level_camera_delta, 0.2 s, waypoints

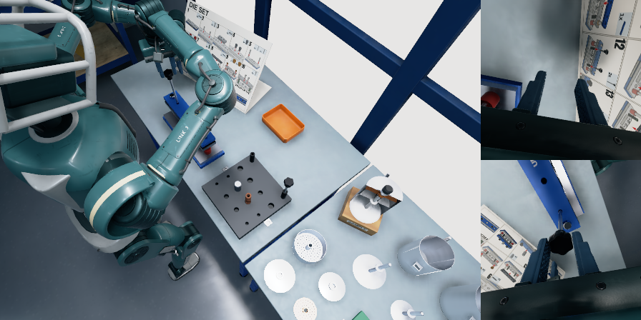R -231 668 687, 0 100 1, -93 0 -37, 31. L -218 840 884, 0 100 0, 80 0 60, 40. Base. Camera 1808, 0 88 48, 100 -1 0

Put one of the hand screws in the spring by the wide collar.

R499507501500500500470 L500500499500501500500 B500500500
